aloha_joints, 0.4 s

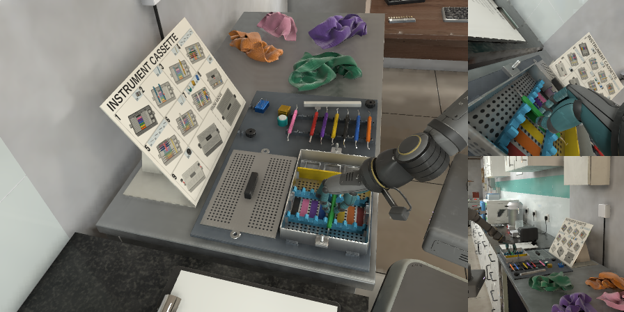R joints 75 -3 131 127 -62 34 90, 352 292 31, 15 -3 -99, 96 24 14, 4, tips 12 31 104, 17 47 106, 4 49 105. Torso joints 480. Base. Camera 189 779 642, 48 -57 -67, -82 -56 -11
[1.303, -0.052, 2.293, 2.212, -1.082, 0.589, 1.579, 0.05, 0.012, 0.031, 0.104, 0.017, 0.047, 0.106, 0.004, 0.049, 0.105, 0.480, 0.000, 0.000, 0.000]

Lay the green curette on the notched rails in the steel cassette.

[1.304, -0.055, 2.293, 2.213, -1.083, 0.587, 1.580, 0.12, 0.012, 0.028, 0.104, 0.018, 0.050, 0.106, 0.004, 0.051, 0.105, 0.479, 0.000, 0.000, 0.000]
